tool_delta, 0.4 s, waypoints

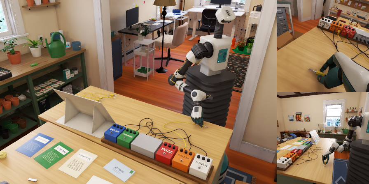R 459 1030 1388, 33 93 -17, -48 1 -88, 2, tips 15 34 124, 16 57 126, 7 44 65, -10 41 58, -21 41 53. Base. Camera 1051, 0 48 88, 100 0 0

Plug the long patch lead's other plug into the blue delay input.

R507500484500500500498t500508498i501493498m500501500r500500500l500501499 B500500500
